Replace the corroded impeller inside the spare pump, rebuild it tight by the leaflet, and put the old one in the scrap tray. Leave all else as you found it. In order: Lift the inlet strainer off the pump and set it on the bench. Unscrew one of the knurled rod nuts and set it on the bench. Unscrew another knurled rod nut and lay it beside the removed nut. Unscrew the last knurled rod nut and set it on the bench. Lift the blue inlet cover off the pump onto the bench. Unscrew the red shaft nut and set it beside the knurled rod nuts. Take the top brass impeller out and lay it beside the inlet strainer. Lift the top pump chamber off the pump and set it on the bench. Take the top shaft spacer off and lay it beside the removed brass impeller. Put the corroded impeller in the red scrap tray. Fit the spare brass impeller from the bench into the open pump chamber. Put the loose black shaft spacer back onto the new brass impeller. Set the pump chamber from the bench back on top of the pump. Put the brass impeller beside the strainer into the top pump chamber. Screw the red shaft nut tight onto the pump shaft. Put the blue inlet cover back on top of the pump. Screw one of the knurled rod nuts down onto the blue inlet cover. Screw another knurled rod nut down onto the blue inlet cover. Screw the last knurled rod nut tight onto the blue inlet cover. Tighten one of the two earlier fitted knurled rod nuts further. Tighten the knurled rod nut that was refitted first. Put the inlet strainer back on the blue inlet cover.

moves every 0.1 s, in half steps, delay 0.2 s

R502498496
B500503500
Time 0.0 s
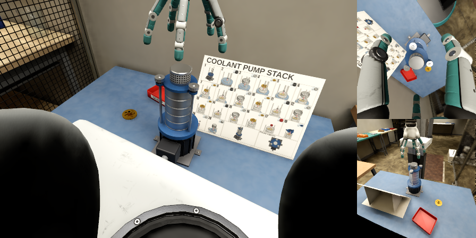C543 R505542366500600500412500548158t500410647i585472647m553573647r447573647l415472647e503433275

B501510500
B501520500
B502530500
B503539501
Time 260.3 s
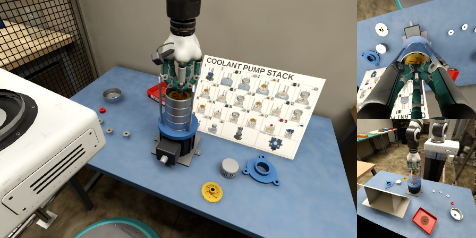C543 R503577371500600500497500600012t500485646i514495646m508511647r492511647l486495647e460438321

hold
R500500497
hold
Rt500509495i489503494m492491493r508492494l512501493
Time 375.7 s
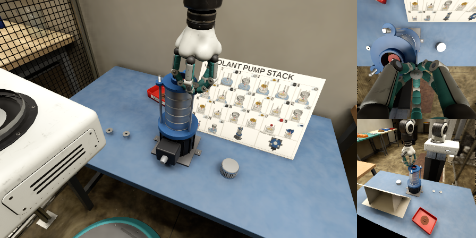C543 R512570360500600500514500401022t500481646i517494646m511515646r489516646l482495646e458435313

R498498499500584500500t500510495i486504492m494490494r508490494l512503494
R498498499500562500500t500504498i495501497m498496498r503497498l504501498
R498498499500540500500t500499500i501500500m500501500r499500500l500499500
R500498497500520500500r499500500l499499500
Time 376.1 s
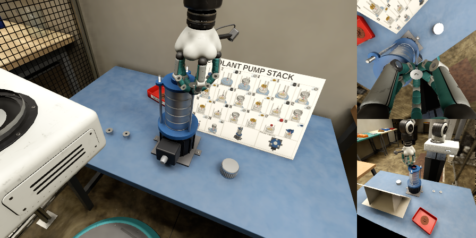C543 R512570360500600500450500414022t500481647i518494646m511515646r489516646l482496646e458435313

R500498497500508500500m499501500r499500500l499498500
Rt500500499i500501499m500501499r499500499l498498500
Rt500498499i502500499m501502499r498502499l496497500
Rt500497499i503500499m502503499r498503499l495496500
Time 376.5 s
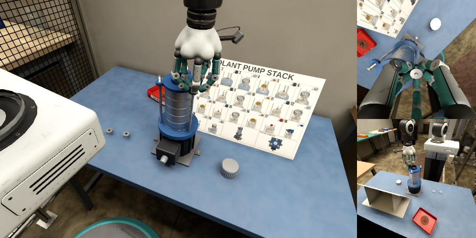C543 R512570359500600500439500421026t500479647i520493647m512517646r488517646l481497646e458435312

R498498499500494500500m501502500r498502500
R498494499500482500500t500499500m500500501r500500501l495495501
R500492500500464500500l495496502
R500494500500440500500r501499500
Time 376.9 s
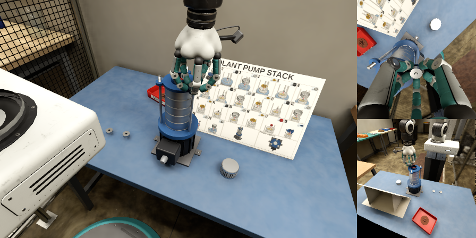C543 R512569359500600500442500419031t500476646i522493646m514519645r486519645l479495645e458435312

R500496497500420500500i500500501l497499502
R500498497501406498500l499500501
R500498497501400498500m501501500r499501500l502501500
R500498497500396500500
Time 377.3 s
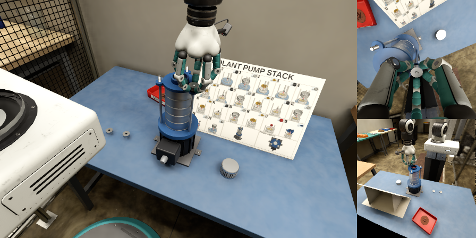C543 R512568359500600500487500401030t500476646i523493646m513518646r487518646l474491647e457435312

R500498497500394500500i501500500r499501501
R501498498500394500500
R501496498500394500500t500499500
R498496499500394500500
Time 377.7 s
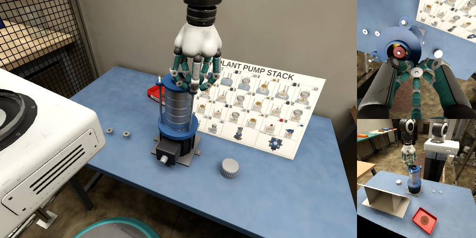C543 R512568359500600500561500421032t500476646i523493647m514519646r486519646l477492647e457434312

R498498499500396500500
R500500497500396500500
R500500497500394500500
R500498497500394500500
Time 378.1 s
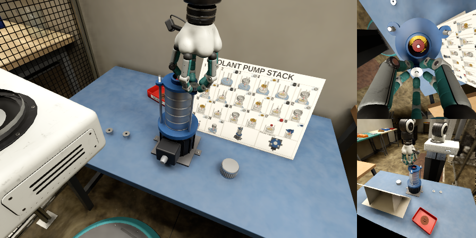C543 R512568360500600500599500488032t500475646i523493647m514519646r486520647l477492646e457434312

R500498497500394500500
R501498498500394500500
R500498500500394500500
R498500499500394500500
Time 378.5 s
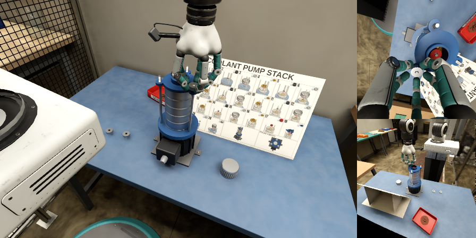C543 R512568359500600500584500554032t500475646i523493647m514519646r486520647l477492646e457434312

R500500497500396500500
R500498497500396500500
R500498497500394500500
R500500497500394500500
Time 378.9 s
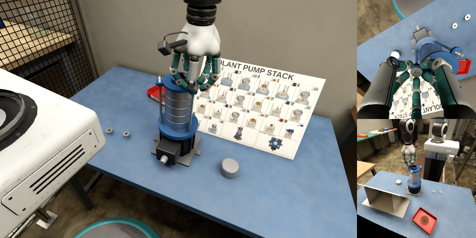C543 R512568359500600500520500598032t500475646i523493647m514519646r486520647l477492646e457434312

R500500497500394500500
R498500499500394500500
R498500499500394500500
R500500497500396500500
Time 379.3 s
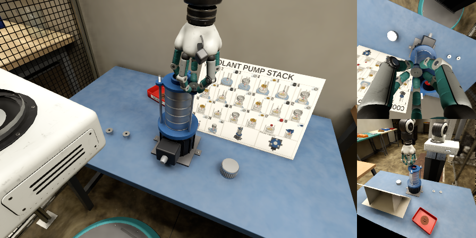C543 R512568359500600500436500577032t500475646i523493647m514519646r486520647l477492646e457434312

R501500498500396500500
R501500498500396500500
R498500499500404500500
R500500497503418500500
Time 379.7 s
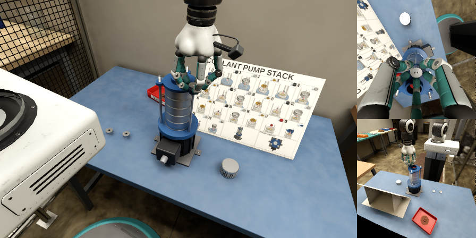C543 R512568359500600500400500509032t500475646i523493647m514519646r486520647l477492646e457435312

R500504497503440500500
R500506497500462500500t500501500i497501500m499499500r501498500l502501500
Rt500504500i495501500m498497500r503496500l504501500
R498500499500504500500i494501500r503496500l505501500
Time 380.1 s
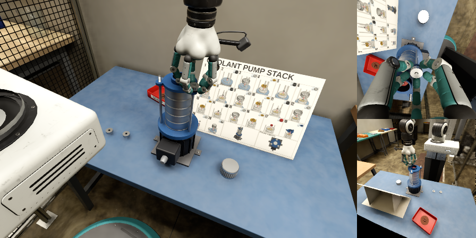C543 R512569359500600500410500456032t500475646i523493647m514519646r486519647l477492646e457435312

R500500497500520500500t500504500i494502500m497496500r503495500l505501500
R500498497500534500500t500504500i499501499m497496500r503495499l505502500
R500498497500556500500t500499500r501499499l500501500
R500500497500576500500t500503499i493503497m497496498r504495497l506502497
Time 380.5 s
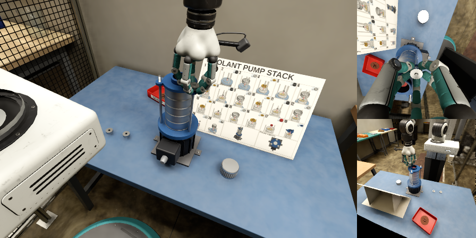C543 R512570359500600500408500461024t500479646i519493648m512516647r488516647l481494647e458435313

R500500497500590500500t500508496i485505493m493491494r508489493l513503493
R501500498500600500500t500513493i480507489m489486489r511484489l519505489
R501498498500604500500r511483489l519505489
R500498497500606500500
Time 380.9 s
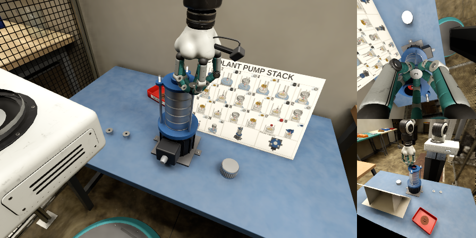C543 R512570359500600500402500519022t500480646i518494647m511515646r489515647l481494647e458435312

R500498497500606500500
R500498497500606500500
R500498497500606500500
R500498497500604500500
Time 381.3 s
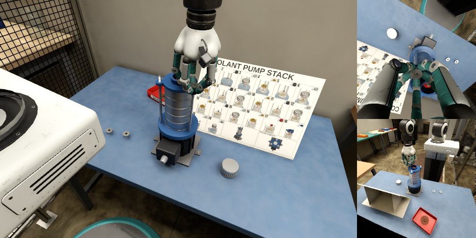C543 R512570360500600500437500577021t500481646i517494647m510515646r489515647l482494647e458435312

R500498497500604500500
R500498497500606500500
R500498497500606500500
R500498497500606500500
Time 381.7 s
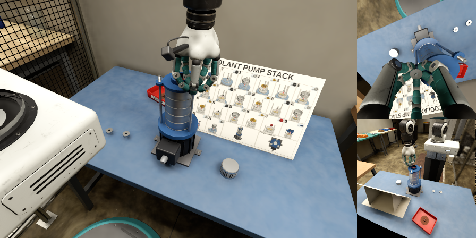C543 R512570360500600500520500598021t500481646i517494647m511515646r489515647l482494647e458435312

R500498497500606500500
R500498497500604500500
R498498496500604500500i482505490l519504489
R498498496502606501500
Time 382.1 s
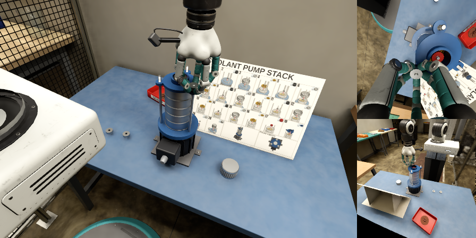C543 R512570360500600500578500562021t500481646i517494647m511515646r489515647l482494647e458435313

R500500497500606500500i484509490m489487490r509482489
R498498496500606500500
R497498497500606500500
R497498497499606502500
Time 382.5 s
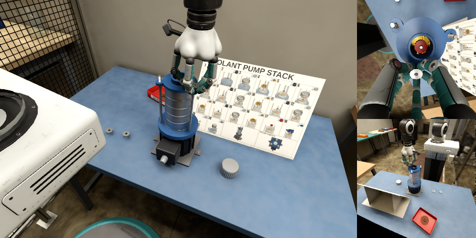C543 R512570360500600500598500479021t500481646i517493647m511515646r489515647l482494646e458435313

R497498497499606502500
R497498497500606500500
R497498497500606500500
R498498499500606500500
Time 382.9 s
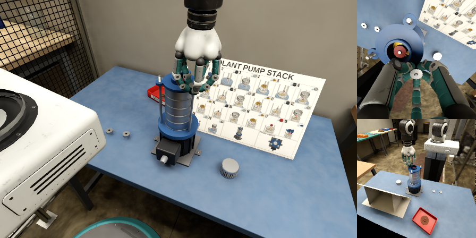C543 R512570359500600500553500415021t500481646i517494647m510515646r489515647l482494646e458435313

R498498499500604500500
R498498499500596500500
R498498499500586500500t500509496i486506493m492490493r509486492l516502492
R498498499500564500500t500503498i494502497m497496497r503495497l506501497
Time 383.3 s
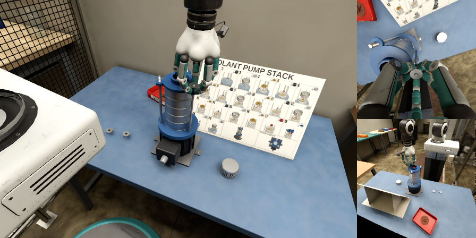C543 R512570359500600500478500402021t500481646i517493647m510515646r489515647l482495646e458435313

R498498499500542500500t500499500i500500499m500501500r499500500l500499500
R498500499500522500500i500501500m500501500r499500500l499499500
R500500500498508499500i501501500r499500500
Rt500500499m500501499r499500499l498497500
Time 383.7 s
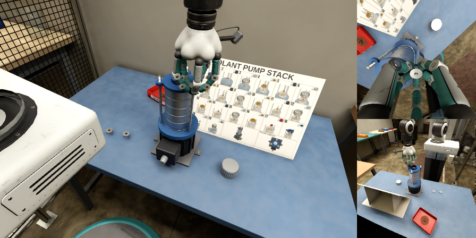C543 R512570359499600500442500419023t500479646i518492647m512515646r489516647l481496646e458435313

Rt500498499i502501499m501502499r498502499l497496500
Rt500497499i502500499m501503499r498502499l496495500
R500498500500496500500t500498500i502500499m501502500r498502500l495494501
R500494500500486500500t500500501l495494501
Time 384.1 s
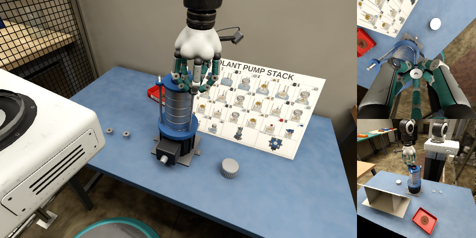C543 R512570359500600500439500421027t500477646i520492647m513517645r487517646l481497646e458435313

R500492500500470500500t500502500l494494502
R500494500501450498500l495495502
R500496497501432498500
R500496497498418499500l497499501
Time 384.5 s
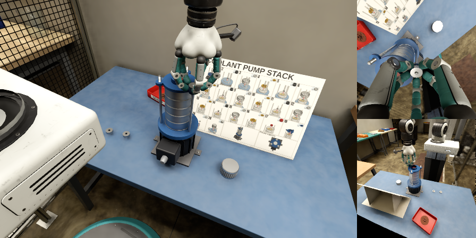C543 R512569360499600500453500412030t500477646i522492646m513519646r486518647l478492646e457435312

R500496497498410499500
R498498499500408500500t500499500i502500500r499501500l501502499
R500498497502408501500t500498501m501501501l502502500
R500498497500408500500l502502500
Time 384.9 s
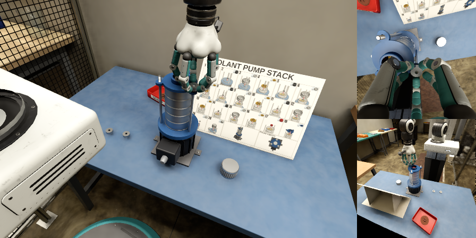C543 R512568359500600500513500401029t500478645i522492646m513519646r486518647l475490647e457434312

R501500498500406500500r500501500
R498500499500406500500
R500500497500412500500
R500500497500420500500
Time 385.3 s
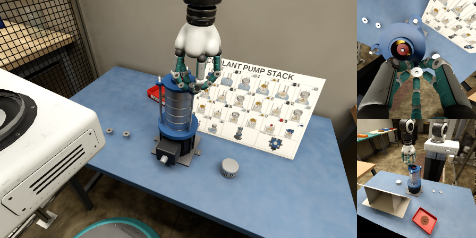C543 R512568360500600500574500433032t500476646i523492646m514519646r485520647l477492647e457434312

R500502497500434500500
R501506498500454500500
R500508500500472500500t500502500i498501500m499498500r502498500l503501500
R498504499502492501500t500505500i496502500m497496500r503496500l505502500
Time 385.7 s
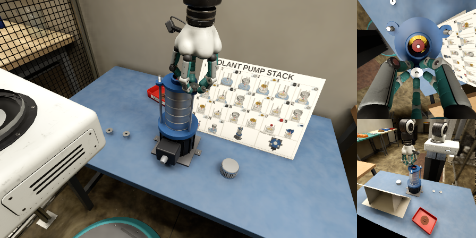C543 R512569359500600500598500481032t500476646i523492646m514519646r486520647l477492647e457435312

R500500497502508501500l505502500
R500498497500522500500t500505500i496501500m497496500r503496500l505502500
R500498497500538500500i495501500m499500500r503496500l501500500
R500498497500558500500t500499500i495501500r500499500
